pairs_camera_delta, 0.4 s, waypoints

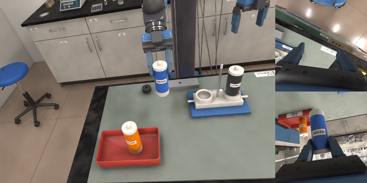R 72 -65 626, 9 98 -16, 99 -11 -13, 46. L 424 -254 768, 17 73 67, 96 -28 7, 94. Camera 594, -17 -73 -67

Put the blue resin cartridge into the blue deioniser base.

R: position x=+140 y=-15 z=+16 rotation rx=-1.8 ry=-6.1 rz=-5.7 grip=-10 | L: position x=+0 y=+0 z=+0
